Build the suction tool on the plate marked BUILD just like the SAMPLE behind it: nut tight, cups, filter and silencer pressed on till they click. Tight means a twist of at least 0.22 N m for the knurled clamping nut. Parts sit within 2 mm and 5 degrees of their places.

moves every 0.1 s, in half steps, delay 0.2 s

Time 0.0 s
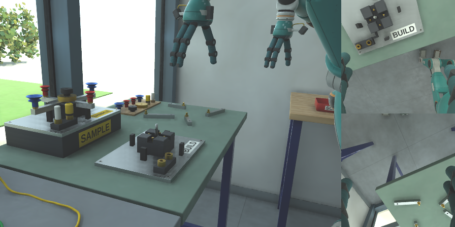C515 R601522517500600500428501430126t500425646i512574647m488574647e655476569 L518516444501600500572500570126t500575645i512426647m488426647e563471385

hold
B501501503
B503503512
B506506524
B510510535
B513513546
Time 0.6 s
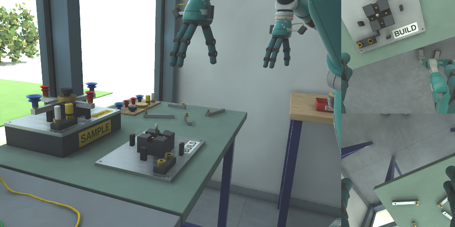C515 R600522516500600500429500429126t500425646i512574647m488574647e652476568 L518515442500600500571500571126t500575645i512426647m488426647e563471384

B515515556
B517517563
B518519569
B519521575
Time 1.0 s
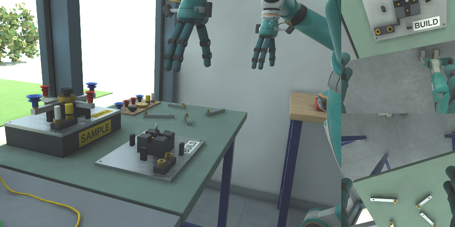C515 R582522505500600500441501419126t500425646i512574647m488574647e630476565 L513516418501600500559500581126t500575645i512426647m488426647e566471370

B520522578
B521522579
B520521578
B519521575
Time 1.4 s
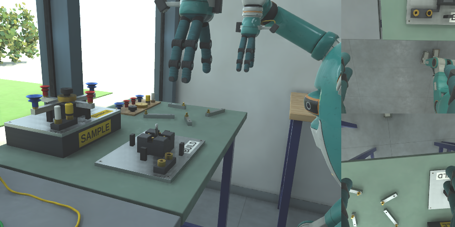C515 R561522483500600501461501408126t500425646i512574647m488574647e595476553 L513516383500600500539499592126t500575645i512426647m488426647e575471349

B518519569
B517517563
B515515556
B512513547
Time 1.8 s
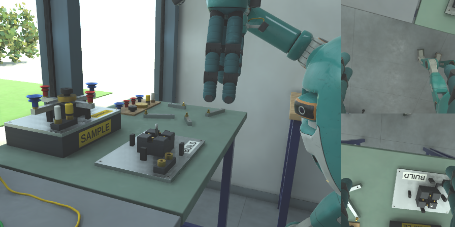C515 R546522458500600501482501402126t500425646i512574647m488574647e563476533 L520516350500600501519499598126t500575645i512426647m488426647e589471330

B509510535
B507506524
B504503513
hold
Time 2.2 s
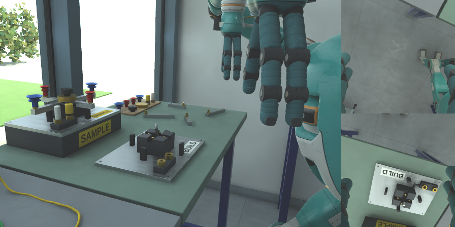C515 R539522441500600501495501400126t500425646i512574647m488574647e545476517 L528516331500600501506499600126t500575645i512426647m488426647e600471319

hold
hold
hold
hold
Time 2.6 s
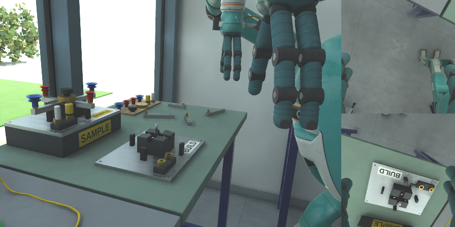C515 R539522440500600501496501400126t500425646i512574647m488574647e542476514 L529516329500600500504500600126t500575645i512426647m488426647e601471318

R489506521t500505500i500495500m500495500
R479514545t500512500i500488500m500488500
R472520564
R469520570t500510499i500489499m500489499
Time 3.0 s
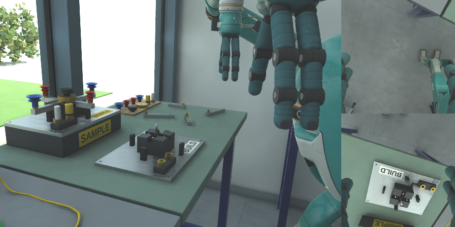C515 R538523442500600501496501400126t500426646i512573647m488573647e542476516 L529516329500600500504500600126t500575645i512426647m488426647e601471318

R467520573t500507499i500489499m500489499
R467522573t500506500i500489500m500489500e519516564
R467522573t500506500i500488500m500488500e519520559
R467522573t500506500i500487500m500487500e522520558
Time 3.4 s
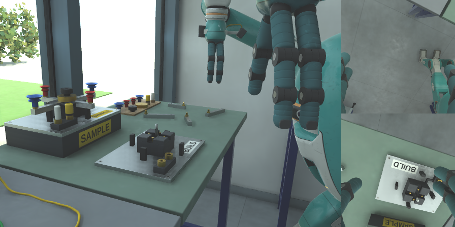C515 R531527456500600500496500400101t500439645i512558647m488558647e544482529 L529516329500600500504500600126t500575645i512426647m488426647e601471318

R467522573500498500500t500507500i500488500m500488500
R465522572t500508500i500488500m500488500
R468522571t500509500i500488500m500488500
R468522571t500509500i500488500m500488500
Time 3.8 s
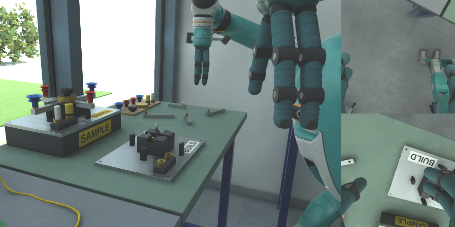C515 R523532474500600500497500400078t500447645i512542646m488542646e549486542 L529516329500600500504500600126t500575645i512426647m488426647e601471318

R467522573t500509500i500488500m500488500
R465522572t500510500i500494500m500494500
R465520572t500512500i500495500m500495500
R467520573t500512500i500496500m500496500e526508529
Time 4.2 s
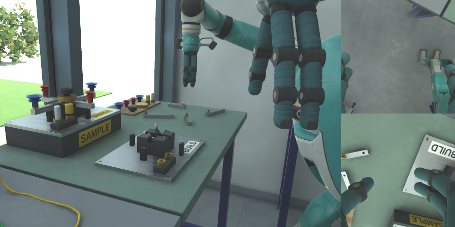C515 R516537489500600500497500400054t500458646i512529647m488529647e554491552 L529516329500600500504500600126t500575645i512426647m488426647e601471318

R468522571t500512500e525506526
R468522571t500507499i500493499m500493499
R465524572501498503500t500503500i500499500m500499500
R468528571t500506498i500495499m500495499
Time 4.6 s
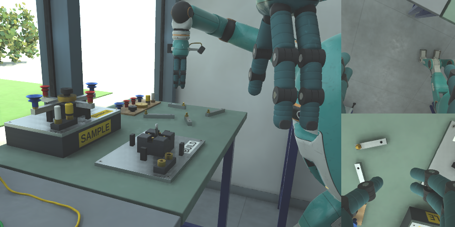C515 R509541505501600500497500400036t500472646i512524647m488524647e560494558 L529516329500600500504500600126t500575645i512426647m488426647e601471318

R469530570t500502500i500502500m500502500
R470534568500500500500
R469540565t500499501
R472548560
